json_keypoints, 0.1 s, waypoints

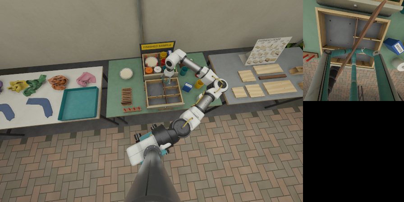R 452 -393 222, 0 1 -100, -66 -75 0, 2, tips 0 -10 199, 5 4 198, -4 4 198. Base. Camera 45 -35 1081, 32 -15 -93, -44 -90 0
{"arm": {"points": [452.9, -393.7, 342.3, 459.5, -384.8, 222.3, 445.2, -400.9, 222.3], "thumb": [0.0, -9.9, 198.6], "index": [4.7, 4.1, 197.6], "middle": [-3.7, 4.0, 197.8]}, "base": [0.0, 0.0, 0.000]}

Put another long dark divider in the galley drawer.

{"arm": {"points": [418.0, -454.4, 332.9, 421.8, -444.2, 212.9, 410.8, -461.9, 212.9], "thumb": [0.0, 2.4, 194.3], "index": [-7.3, -4.0, 191.6], "middle": [8.3, -5.0, 191.8]}, "base": [0.0, 0.2, 0.000]}
